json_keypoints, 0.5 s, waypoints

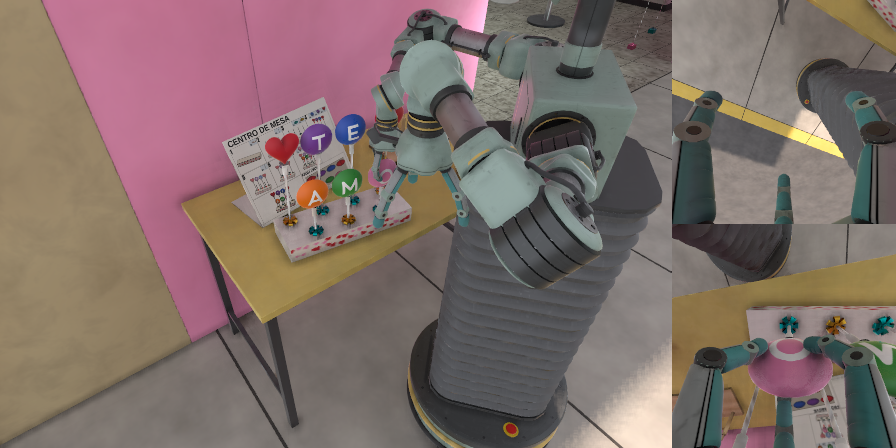R 419 -129 210, -1 0 -100, 98 19 -1, 49, tips 0 -30 146, 29 17 146, -29 17 147. L 277 342 483, 0 1 -100, 26 -97 0, 142, tips 0 82 146, 71 -41 147, -71 -41 147. Base. Camera 229 967 988, 23 -71 -66, -96 -27 -4
{"right": {"points": [420.1, -129.5, 329.9, 385.0, -135.5, 210.3, 452.3, -122.8, 209.6], "thumb": [0.0, -29.8, 146.5], "index": [29.1, 16.7, 146.1], "middle": [-28.7, 17.1, 146.5]}, "left": {"points": [276.8, 341.1, 602.9, 298.1, 263.4, 482.5, 256.2, 420.0, 483.2], "thumb": [0.0, 82.0, 146.2], "index": [71.4, -41.1, 146.8], "middle": [-71.2, -41.2, 146.5]}, "base": [0.0, 0.0, 0.000]}

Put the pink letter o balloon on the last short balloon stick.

{"right": {"points": [432.9, -128.1, 328.6, 400.1, -132.9, 210.3, 452.7, -123.0, 207.4], "thumb": [0.0, -28.7, 146.0], "index": [24.5, 15.9, 145.4], "middle": [-23.3, 15.2, 145.0]}, "left": {"points": [276.9, 340.7, 602.9, 298.3, 263.2, 482.5, 256.3, 419.8, 483.3], "thumb": [0.0, 82.5, 146.6], "index": [71.3, -41.0, 146.9], "middle": [-71.4, -40.9, 146.7]}, "base": [0.2, 0.1, 0.000]}
